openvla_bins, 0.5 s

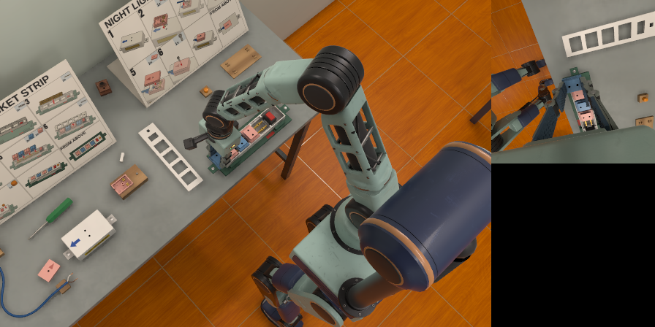R -74 -20 1483, -6 36 93, -68 -70 23, 33. Base. Camera 1467, 6 -36 -93

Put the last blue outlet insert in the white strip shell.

185 75 151 128 128 128 43 128 128 128
